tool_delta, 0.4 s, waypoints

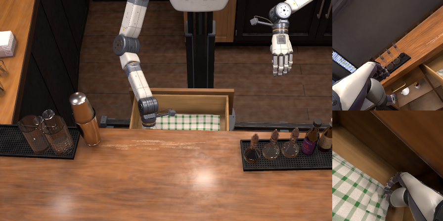R -163 1589 1018, 1 99 10, -6 11 -99, 36, tips 17 47 121, 22 60 123, 4 136 116, -16 131 110, -31 111 98. L 351 1250 1154, -2 94 -34, 6 34 94, 52, tips 15 -13 124, 21 -81 125, 4 -81 126, -13 -81 122, -28 -82 109. Base. Camera 2453, -5 79 61, 100 7 0

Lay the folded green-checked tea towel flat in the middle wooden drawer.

R500500501500500500499t500501499i499505501m500495503r501495503l502497502 L500500500500500500499t500501500i500500500r500501500l500500500 B500500500
